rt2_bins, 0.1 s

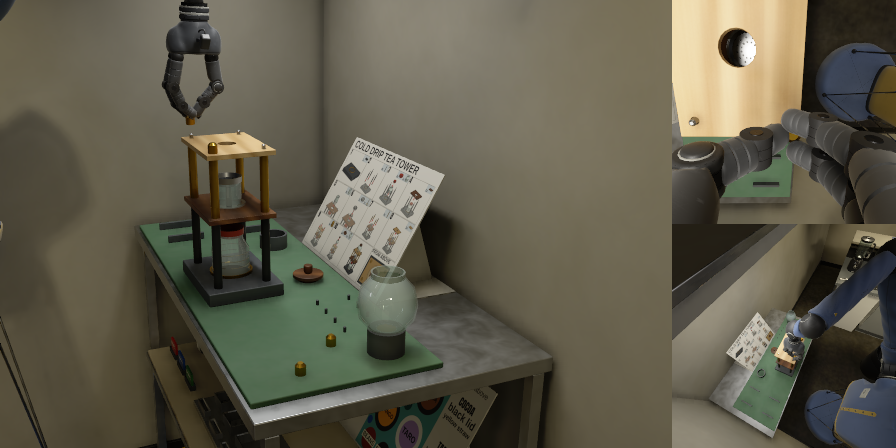R 591 5 384, -6 -1 -100, -99 -15 6, 0, tips 0 -7 175, 15 7 177, -15 13 178. Base. Camera 482 -1605 643, 24 92 -31, 97 -25 1

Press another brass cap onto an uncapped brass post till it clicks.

0 128 129 125 128 128 128 255 128 128 128 128 128 128 128 128 128 128 128 128
